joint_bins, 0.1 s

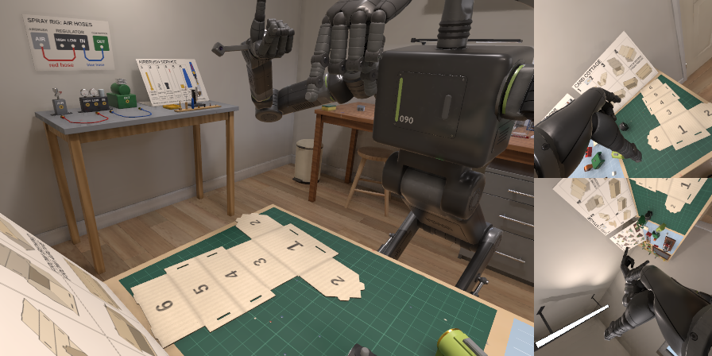R joints 46 61 -14 125 -61 28 -22, 458 -163 411, 34 57 74, 29 69 -66, 72, tips 15 -12 123, 16 105 124, 6 44 74, -10 41 66, -21 39 60. L joints 113 28 -70 97 72 -101 64, 525 85 295, 0 0 -100, -100 0 0, 72, tips 15 12 123, 16 -105 124, 6 -44 74, -10 -40 66, -21 -39 60. Torso joints 204. Base. Camera 864 348 339, -59 -72 -38, -78 62 3

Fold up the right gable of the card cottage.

127 125 125 129 145 105 156 190 128 128 128 128 128 128 128 128 128 128 128 128 128 128 128 128 128 128 128 128 128 128 190 128 128 128 128 128 128 128 128 128 128 128 128 128 128 128 128 128 128 128
